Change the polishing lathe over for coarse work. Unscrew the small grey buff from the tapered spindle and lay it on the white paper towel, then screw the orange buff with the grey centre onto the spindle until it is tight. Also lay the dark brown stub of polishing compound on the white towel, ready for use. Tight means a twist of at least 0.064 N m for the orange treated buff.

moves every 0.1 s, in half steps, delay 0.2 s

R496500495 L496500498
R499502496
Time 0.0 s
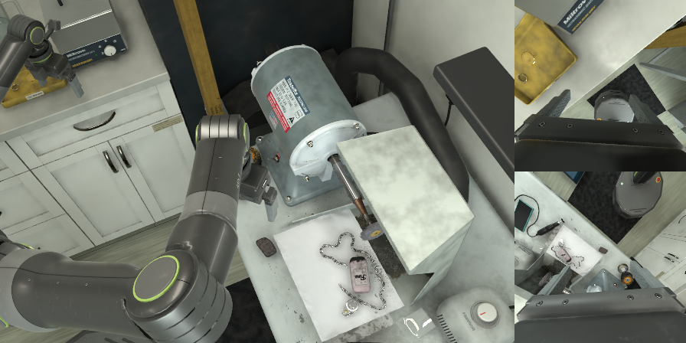C559 R472730367500600500409500540110e464654297 L341794497500600500591500460110e305753434

R509508498504502499500 L499502498
R525518502510506496500 L499502498
R546532505515508495500
R562546505516512494500
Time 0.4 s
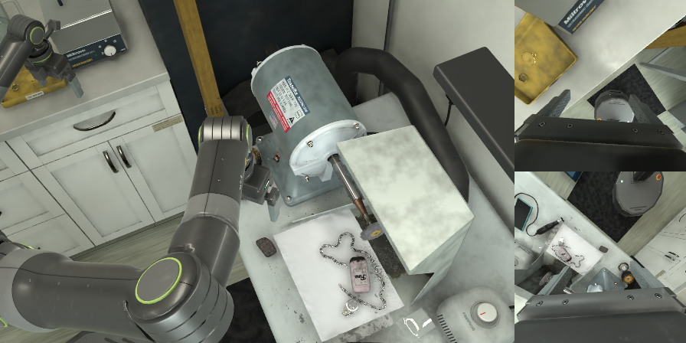C559 R474732368500600502409499542110e465655297 L340794497500600500591500460110e305753434

R568558502518514493500e523574478
R568566499519516491500e522604470
R564572495518520493500e516604473
R557572490515520493500
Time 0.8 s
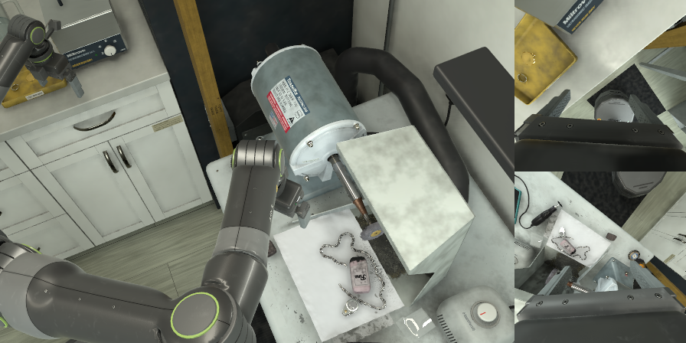C559 R488743370505599515413497550110e470670292 L341794497500600500591500460110e305753434

R545568488510516494500
R532556488509514495500
R519538491505510496500
R506518492
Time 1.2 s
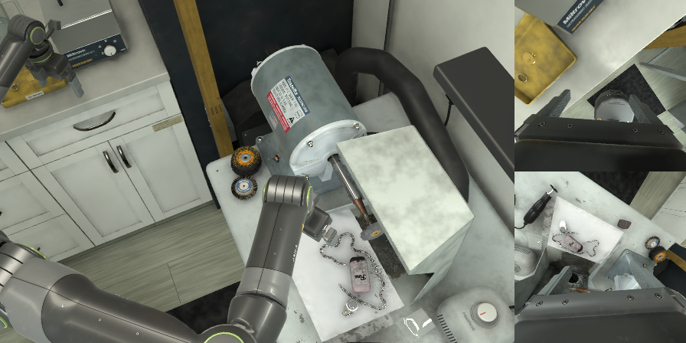C559 R501758369512597523421495561110e472691287 L341793497500600500591500460110e305753434

R499504496502502499500
hold
hold
hold
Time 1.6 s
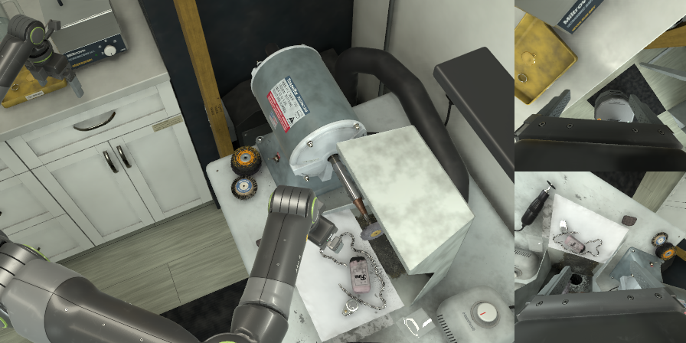C559 R503762368514596525423495563110e471697286 L341794497500600500591500460110e305753434

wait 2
R495500494
hold
R493498495
hold
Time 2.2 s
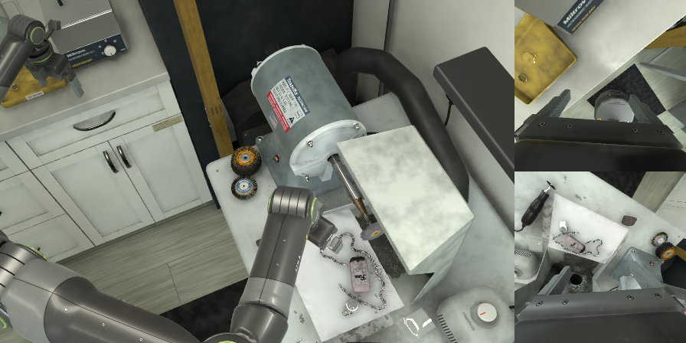C559 R503762368514596525423495563110e471696286 L341794497500600500591500460110e305753434

hold
R500514487495496491460
R502528477491494481460
R502542466489492469460
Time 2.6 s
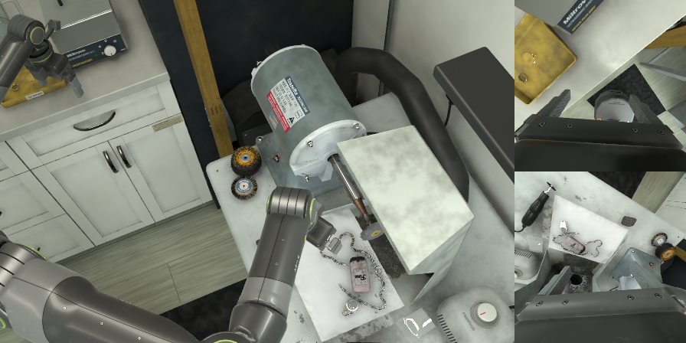C559 R502762368514596525423495563110e471695286 L341793497500600500591500460110e305753434

R504550462490488461500
R507544468496488456460
R510532475500490455472
R513522481505490454500
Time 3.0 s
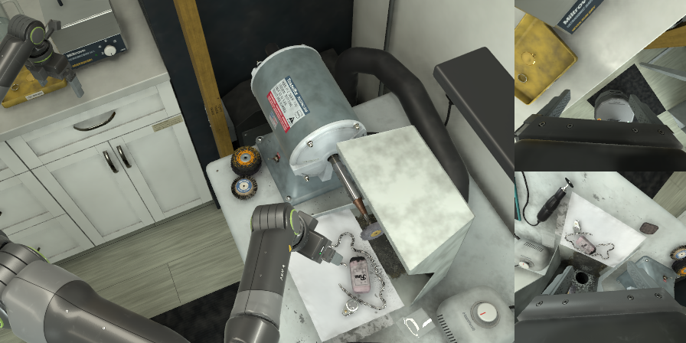C559 R504771362533593519420517557093e469700282 L341794497500600500591500460110e305753434

R515514487509490455500
R516504491512490455500
R516498491513490454500
R518492490513490454500
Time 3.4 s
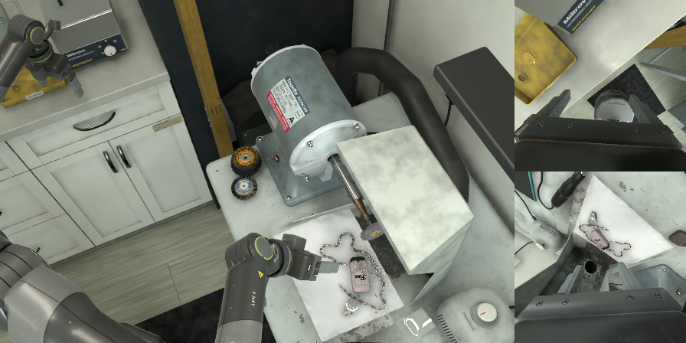C559 R507777358560576526426541552065e463712275 L341793497500600500591500460110e305753434

R518486487513490454500
R518482487509488452500
R518478490505486451500
R518478493501486449500
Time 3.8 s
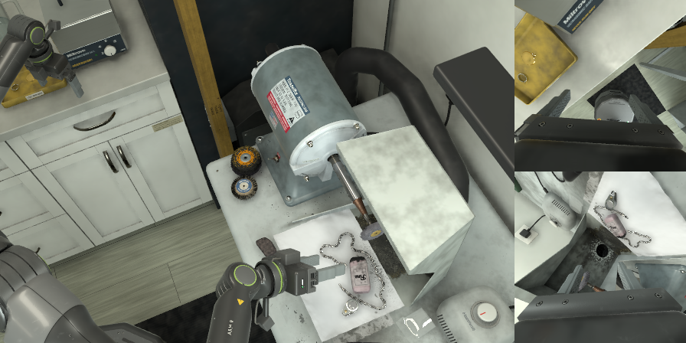C559 R511775355579549537439560552065e454724267 L341793497500600500591500460110e305753434

R515478495495484449500
R513478500488482450500
R512478505484480448500
R513482512478480447500
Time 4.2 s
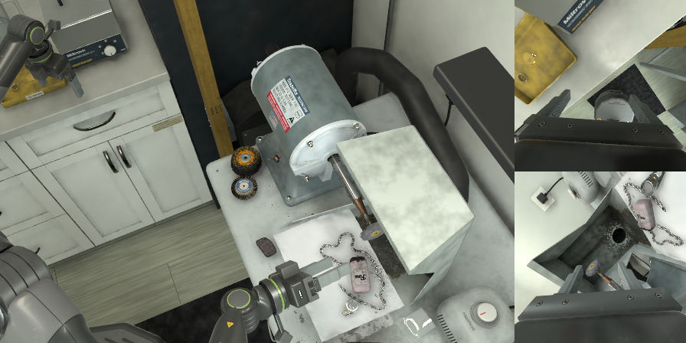C559 R516770354587517547460579546065e446734264 L341793497500600500591500460110e305753434

R512488516474480448500
R511494519470478450500
R513500521468480451500
R510504518472484461500
